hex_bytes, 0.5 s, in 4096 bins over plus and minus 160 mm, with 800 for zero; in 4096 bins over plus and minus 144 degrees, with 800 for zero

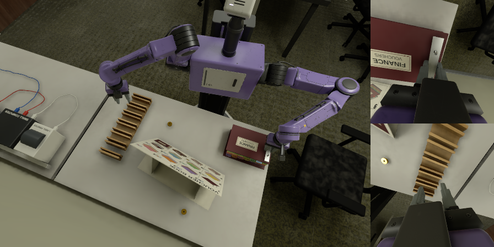R -304 846 545, 0 100 0, -98 0 -19, 42. L 439 961 329, 0 100 0, 94 0 -35, 21. Base. Camera 1048, 1 90 44, 100 -1 0

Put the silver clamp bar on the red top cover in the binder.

8008008008008008008CF8028058037FD8007FF9DC800800800
